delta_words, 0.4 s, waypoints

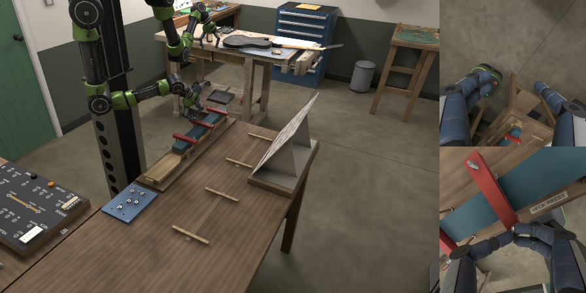R -119 819 1427, 10 99 5, -79 11 -60, 1, tips 0 -8 128, 12 10 131, -12 10 131. L -56 640 2073, 0 100 0, 100 0 2, 71, tips 0 45 145, 12 -43 146, -12 -44 146. Base. Camera 1787, 1 57 82, 100 -2 0

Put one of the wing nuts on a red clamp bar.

R left 7 up 14 near 18 tipnear 2 ccw 13 tipleft 3 open 21t500485501i500513500m500513500 L right 0t500501499i500500500m500500500 B500500500
